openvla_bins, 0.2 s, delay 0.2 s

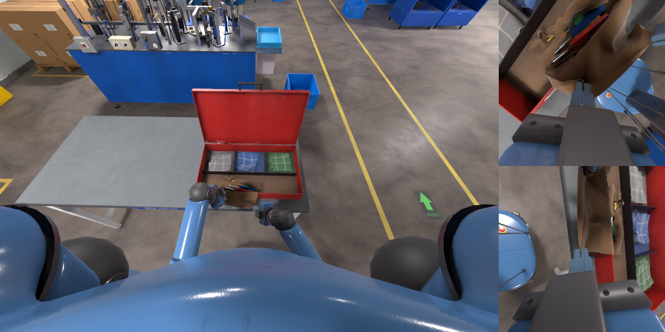R 35 204 801, -39 3 92, -3 -100 2, 2. L -128 162 808, 22 30 93, 50 78 -37, 2. Base. Head 0 58. Camera 1671, 0 -53 -85

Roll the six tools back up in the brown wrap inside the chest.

128 128 128 128 128 128 0 128 128 128 128 128 128 0 128 128 128 128 128
